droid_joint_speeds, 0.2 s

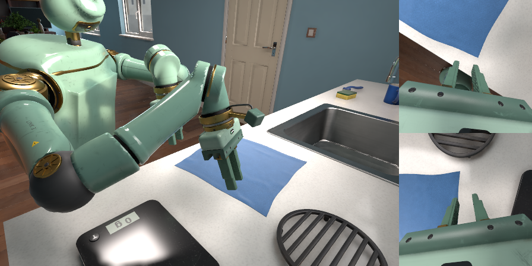R joints 87 47 -55 98 111 -137 112, 596 -320 74, 32 -18 -93, -39 -92 5, 29. L joints 96 -12 -70 85 122 -135 119, 440 -140 70, 16 -9 -98, -39 -92 2, 28. Torso joints 234. Camera 541 -721 380, -5 89 -45, 100 7 2

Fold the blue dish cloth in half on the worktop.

[-0.17, -0.33, 0.03, -0.30, -0.96, 0.28, 0.13, 0.74, -0.13, -0.30, 0.03, -0.31, -0.61, 0.25, -0.81, 0.75, 0.009]
